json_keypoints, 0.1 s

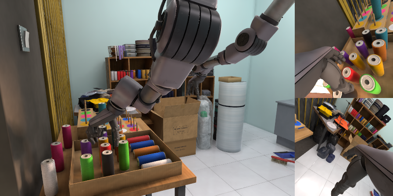R 624 -129 184, 0 0 -100, 100 0 0, 96, tips 15 -12 123, 26 105 124, 5 106 125, -16 106 122, -40 102 103. L 249 454 128, 0 0 -100, -60 -80 0, 73, tips 15 -3 124, 24 -91 125, 5 -91 125, -11 -40 66, -27 -38 59. Base. Camera -416 502 420, 93 -30 -20, -31 -95 -2
{"right": {"points": [624.4, -129.0, 303.6, 566.4, -129.0, 183.6, 682.4, -129.0, 183.6], "thumb": [15.0, -12.0, 123.1], "index": [25.9, 105.4, 124.4], "middle": [5.0, 106.2, 125.3], "ring": [-16.1, 106.2, 121.7], "little": [-39.7, 102.0, 103.2]}, "left": {"points": [249.0, 453.5, 248.1, 221.3, 416.6, 127.9, 277.5, 490.8, 128.2], "thumb": [15.0, -2.6, 124.4], "index": [24.5, -90.7, 125.3], "middle": [5.0, -90.5, 125.5], "ring": [-11.3, -40.4, 66.0], "little": [-27.1, -37.9, 59.2]}, "base": [0.0, 0.0, 0.000]}

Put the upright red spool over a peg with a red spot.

{"right": {"points": [624.5, -129.4, 303.8, 566.5, -129.4, 183.8, 682.5, -129.4, 183.8]}, "left": {"points": [249.2, 452.2, 229.6, 226.5, 421.6, 109.5, 272.6, 483.1, 109.7], "thumb": [15.0, -11.8, 124.4], "index": [23.5, -80.9, 125.3], "middle": [5.0, -81.4, 125.5], "ring": [-11.4, -40.4, 66.1], "little": [-27.3, -37.9, 58.7]}, "base": [-0.1, 0.1, 0.000]}
